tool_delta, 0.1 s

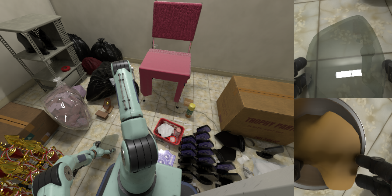R -137 992 685, 0 98 20, -18 -20 96, 92, tips 0 -84 177, 15 31 174, -15 31 160. L -364 1067 398, 16 81 57, 96 2 -30, 133, tips 0 82 176, 15 -75 179, -15 -70 178. Camera 1095, 0 74 67, 100 0 0

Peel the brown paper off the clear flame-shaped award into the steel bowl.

R503498502487499504499t500500500i500499500m500500500 L496502503498500498485t500465504i500524503m500524501
